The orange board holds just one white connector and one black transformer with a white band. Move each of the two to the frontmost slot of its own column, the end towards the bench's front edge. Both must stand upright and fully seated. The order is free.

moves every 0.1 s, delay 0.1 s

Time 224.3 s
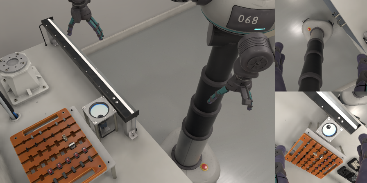C551 R461618399500600500599500487083t500450596i508549597m492549597e501547373 L560629344499600500401499514083t500550596i508451597m492451597e612565343

hold
R498502494500498500500t500503500i500497500m500497500
R495504485500494500500t500510503i500492502m500492502
R491507477500490500500t500501500i500499500m500499500
R489509470500487500500t500502499i500498499m500498499
R487510463500484500500t500503498i500496499m500496499
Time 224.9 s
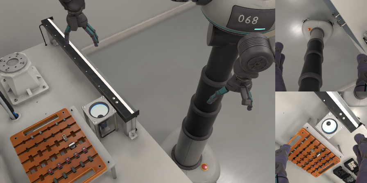C551 R457621390500600500600500500079t500455597i508545597m492545597e502550370 L560629343499600500401499514083t500550596i508451597m492451597e612565343

R485511458500482500500t500508499i500492499m500492499
R483512457499481500500t500510500i500490500m500490500
R483512457499481500500t500509500i500490500m500490500
R483511457500481500500t500507500i500489500m500489500
R483511457500481500500t500505500i500488500m500488500
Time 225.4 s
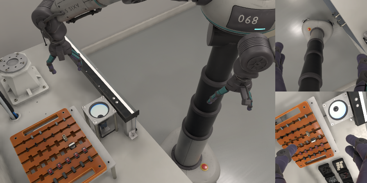C551 R449626369501600500595499532056t500466596i508533597m492533597e500558366 L560629344499600500401499514083t500550596i508451597m492451597e612565343

R483510460499482501500t500505500i500488500m500488500
R484509465499484501500t500506500i500488500m500488500
R488508472500487500500t500508500i500495500m500495500
R492507479500491500500t500508500i500495500m500495500
R496505487499495501500t500509500
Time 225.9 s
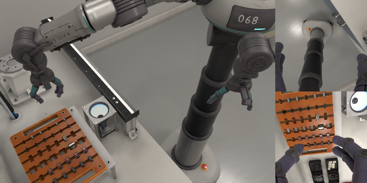C551 R441632349501600501581499559031t500476596i508518597m492518597e491574367 L560629343499600500401499514083t500550596i508451597m492451597e612565343

R499502495499498500500t500505500
R500500499500499500500t500504499
R500499500t500507498i500494498m500494498
Rt500503500i500499500m500499500
R500501500i500501500m500501500 L500501501
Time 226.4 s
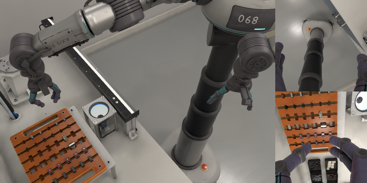C551 R441633347500600500579500561017t500485595i508513596m492513596e491575367 L560629343499600500401499514083t500550596i508451597m492451597e612565343

R500506500t500499501e500504501 L500506501e500506500
R500512501e500511501 L500512500e501513500
R500517501e500517500 L501517500e501518500
R500522500e500521500 L501522500e500520500
R500524500e500522500 L500524500e499522500
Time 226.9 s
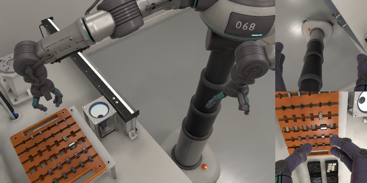C551 R441641348500600500579500561021t500484596i508516597m492516597e491582367 L560637344499600500401499514083t500550596i508451597m492451597e612573343

R500523500e500522500 L500523500e499522500
R500520500e500521500 L500521500e500521500
R501519500e500520500 L500520501e500520500
R501520500e500520500 L500520501e500521500
R500521500e500521500 L500520500e500521500
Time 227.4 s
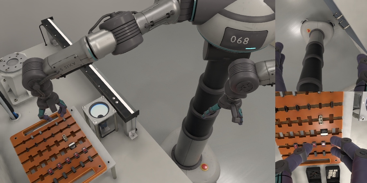C551 R441653347500600500579500561021t500484596i508516597m492516597e491594367 L560649344499600500401499514083t500550596i508451597m492451597e611584343

R500520501e500521500 L500520500e500521500
R500520501e500521500 L500520500e500521500
R500521500e500521500 L501521500e500521500
R500519500e500520500 L501519500e500519500
R500518500e500519500 L500519501e500519500
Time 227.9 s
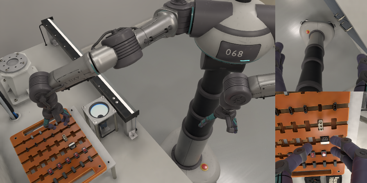C551 R441664347500600500580500561021t500484596i508516597m492516597e490606367 L560660343499600500401499514083t500550596i508451597m492451597e611596343

R500519500e500519500 L500519501e500520500
R500519501e500519500 L500519500e500519500
R500518501e501518500 L500518500e500519500
R501515500e501517500 L500516500e501517500
R501511500e501514500 L500511501e501514501
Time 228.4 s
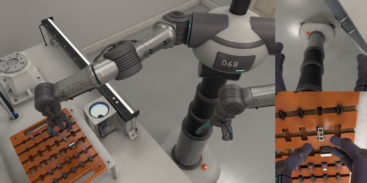C551 R441674348500600500580500561021t500484596i508516597m492516597e491616367 L560671344499600500401499514083t500550596i508451597m492451597e611606343

R500505500
L501500500
hold
L500501500
hold
hold
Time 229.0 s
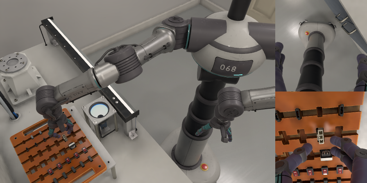C551 R441675347500600500579500561021t500484596i508516597m492516597e491617367 L560672344499600500401499514083t500550596i508451597m492451597e612608343

R500503501
R500507501
R500509500
R499509500
R499509500
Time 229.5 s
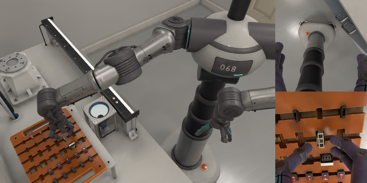C551 R440679348500600500579500561021t500484596i508516597m492516597e490620367 L560672344499600500401499514083t500550596i508451597m492451597e612608343

R500508500
R501505500
R501503500
hold
hold
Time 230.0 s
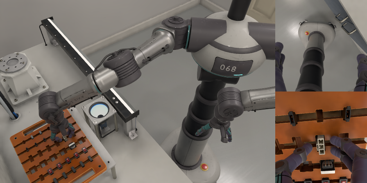C551 R441681347500600500579500561021t500484596i508516597m492516597e490622367 L560672344499600500401499514083t500550596i508451597m492451597e612608343

R500500500t500502500i500499500m500499500
Rt500505500i500495500m500495500
R500500500t500506500
Rt500506500i500495500m500495500
Rt500506500i500495500m500495500
Rt500506500i500495500m500495500
Rt500506500i500495500m500495500
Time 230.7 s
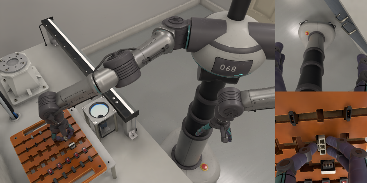C551 R441681347500600500579500561008t500491596i508510597m492510597e490622367 L560672344499600500401499514083t500550596i508451597m492451597e612608343

Rt500503498i500498499m500498499
Rt500507496i500495498m500495498
Rt500511493i500492496m500492496
Rt500512494i500491496m500491496
hold
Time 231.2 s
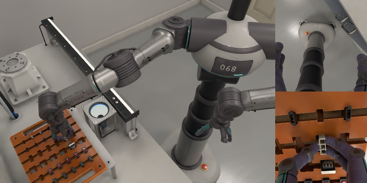C551 R440681347500600500579500561005t500493596i508509597m492509597e490622367 L560672344499600500401499514083t500550596i508451597m492451597e612608343

hold
hold
R500499501
R500498501
R500497500
R501494499
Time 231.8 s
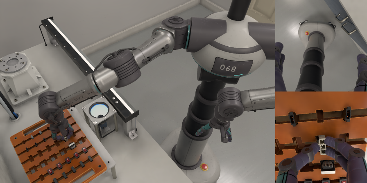C551 R440681348500600500580500561005t500493596i508509597m492509597e490621367 L560672344499600500401499514083t500550596i508451597m492451597e612608343

R502492500499501499500
R503490502499500497500
R505490505498499494500
R507493508497500492500
R509497509497500492500
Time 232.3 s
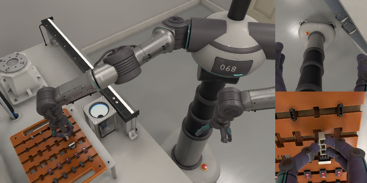C551 R442677349507600498579496561005t500493596i508509597m492509597e489617368 L560672344499600500401499514083t500550596i508451597m492451597e612608343

R508500508498500494500
R507502506499500495500
R504502504
R500502502
hold
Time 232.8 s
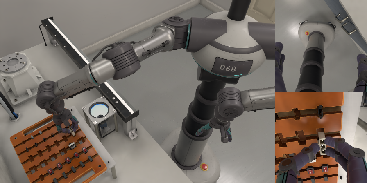C551 R446677352515599495579491561005t500493596i508509597m492509597e489616369 L560672344499600500401499514083t500550596i508451597m492451597e612608343

hold
hold
R501502501499500501500
R501504501498500502500
R500503501
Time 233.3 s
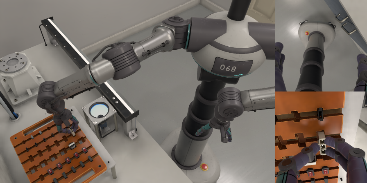C551 R446678352515599494579492561005t500493596i508509597m492509597e489616369 L560672344499600500401499514083t500550596i508451597m492451597e612608343

R500502501
R500502501
R500502500501500501500
R501503499504500503500
R502504498506499505500
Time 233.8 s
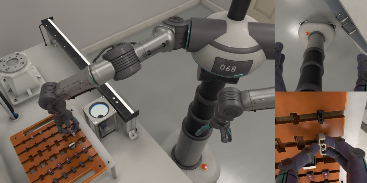C551 R446680352512599496579493561005t500493596i508509597m492509597e490616368 L560672344499600500401499514083t500550596i508451597m492451597e612608343

R502505499506499505500
R502504499505500504500
R501503500
R500501500502500501500
R500500500
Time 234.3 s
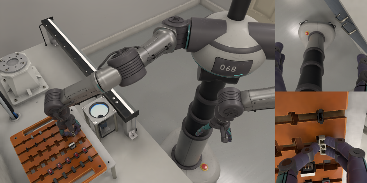C551 R446682352506600504579493561005t500493596i508509596m492509596e493618365 L560672344499600500401499514083t500550596i508451597m492451597e612608343

hold
hold
Rt500505498i500495499m500495499
Rt500501500i500499500m500499500
Rt500499500i500501500m500501500
hold
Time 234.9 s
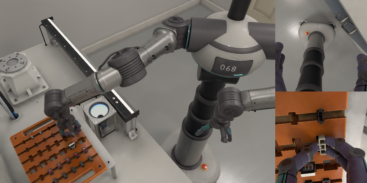C551 R446682352506600504579493561007t500491596i508510597m492510597e493618365 L560672344499600500401499514083t500550596i508451597m492451597e612608343

Rt500499500i500501500m500501500
Ri500502500m500502500
Rt500496500i500505500m500505500
Ri500505500m500505500
Ri500505500m500505500
Ri500502500m500502500
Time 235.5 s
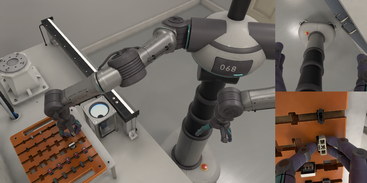C551 R446682352506600504579493561015t500488596i508514597m492514597e493618365 L560672344499600500401499514083t500550596i508451597m492451597e612608343

R500498501t500497500i500502500m500502500
R500495501t500497500
R501491498t500496500i500502500m500502500
R502487495499500501500i500501500m500501500
R502488488499500502500t500497500i500502500m500502500
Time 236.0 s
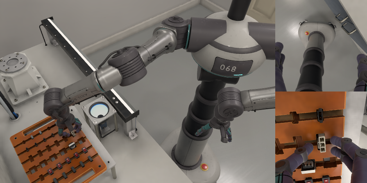C551 R446680351506600504579493561021t500484596i508516597m492516597e494617365 L560672344499600500401499514083t500550596i508451597m492451597e612608343

R502494479498500503500t500496500i500503500m500503500
R502499477498500503500
R501500480498500503500
R501500487
hold
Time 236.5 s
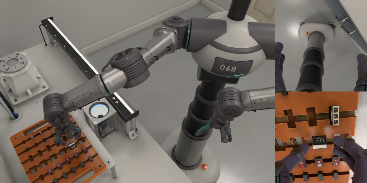C551 R447677341500600501579499561029t500480596i508520597m492520597e495618363 L560672344499600500401499514083t500550596i508451597m492451597e612608343

R500500499499500500500
hold
hold
R501503500
R501507500
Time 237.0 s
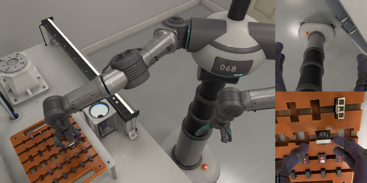C551 R447677340500600500579500561029t500479596i508520597m492520597e495619363 L560672344499600500401499514083t500550596i508451597m492451597e612608343

R500509500
R500508501
R500506501
R500503501
R500501501
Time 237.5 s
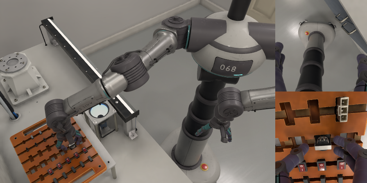C551 R447681340500600500579500561029t500479596i508520597m492520597e495621363 L560672344499600500401499514083t500550596i508451597m492451597e612608343

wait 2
Rt500503500i500499500m500498500
Rt500506500i500495500m500495500
hold
Rt500506500i500495500m500495500
Rt500506500i500495500m500495500
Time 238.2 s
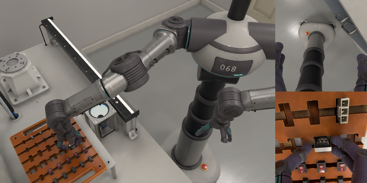C551 R447681340500600500579500561020t500485596i508516597m492516597e495621363 L560672344499600500401499514083t500550596i508451597m492451597e612608343

Rt500506500i500495500m500495500
R500500500t500506500i500495500m500495500
Rt500503499i500499500m500499500
Rt500507496i500496498m500496498
Rt500511494i500492497m500492497
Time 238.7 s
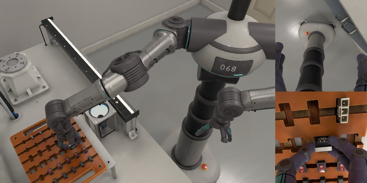C551 R447681340500600500579500561013t500489597i508513597m492513597e495621363 L560672344499600500401499514083t500550596i508451597m492451597e612608343

Rt500512494i500491496m500491496
Ri500491497m500491497
Rt500510496
Ri500491497
hold
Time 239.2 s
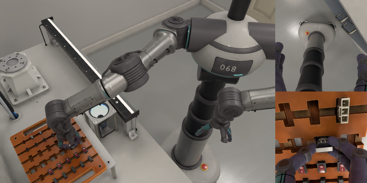C551 R447681340500600500579500561011t500490596i508513597m492512597e495621363 L560672344499600500401499514083t500550596i508451597m492451597e612608343

hold
R500497500
R500495500
R501493500
R502491501499501500500
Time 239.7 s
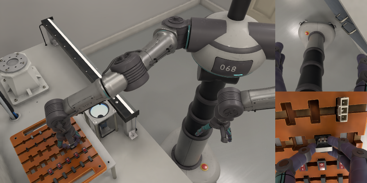C551 R447680340500600500579500561011t500490596i508513596m492512597e495620363 L560672344499600500401499514083t500550596i508451597m492451597e612608343

R504490504496501500500
R507491507492500500500
R510495509490501500500
R511498510490501500500
R510500510493500500500
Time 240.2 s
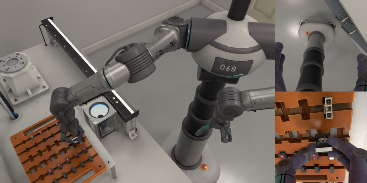C551 R451676344500599486580508559011t500490596i508512596m492512597e500609363 L560672344499600500401499514083t500550596i508451597m492451597e612608343

R509501508495500500500e501485505
R506502505
R503502503
hold
hold
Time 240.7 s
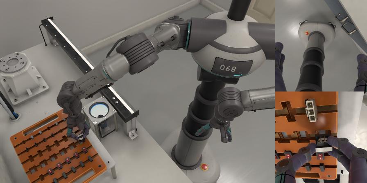C551 R454677346500598481580511558011t500490596i508512596m492512597e500605364 L560672344499600500401499514083t500550596i508451597m492451597e612608343

hold
R499502500
R499503501
R500502502
R500501503
R500501502501500499500
